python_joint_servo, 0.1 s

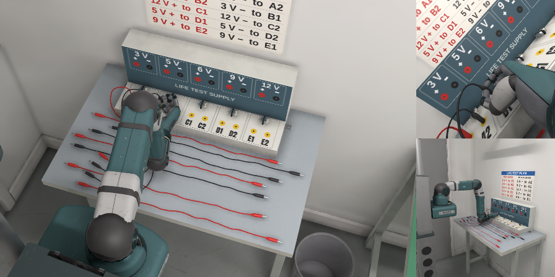R joints -13 79 97 -88 92, 671 176 92, 64 77 5, 77 -64 0, 0, tips 14 37 105, 19 56 107, 6 45 62. Torso joints 706. Base. Camera -316 -374 1517, 52 20 -83, 36 -93 0
arm.servo_j([-0.227, 1.374, 1.697, -1.539, 1.600])
arm.gripper.move(0.000)
arm.move_thumb(0.014, 0.037, 0.105)
arm.move_index(0.019, 0.056, 0.107)
arm.move_middle(0.006, 0.045, 0.062)
torso.move(0.706)
base.move(0.000, 0.000, 0.000)

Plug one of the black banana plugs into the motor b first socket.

arm.servo_j([-0.225, 1.377, 1.695, -1.535, 1.597])
arm.move_thumb(0.016, 0.042, 0.103)
arm.move_index(0.020, 0.048, 0.102)
arm.move_middle(0.006, 0.045, 0.063)
